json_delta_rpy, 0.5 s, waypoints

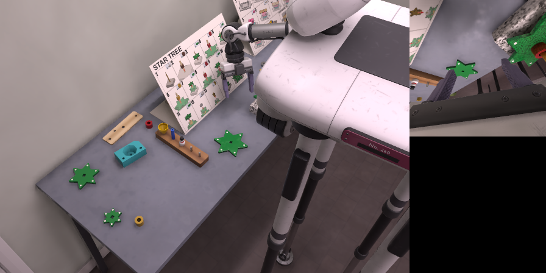R 498 -246 919, -35 28 -90, -63 -78 0, 89. Base. Camera -4 722 1948, 36 -53 -77, -83 -56 -1

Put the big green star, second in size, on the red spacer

{"arm": {"position": {"x": -20.6, "y": 123.0, "z": -15.4}, "rotation": {"roll": -4.9, "pitch": -6.1, "yaw": 22.8}}, "base": {"forward": -0.1, "left": -0.1, "turn_left": 0.0}}
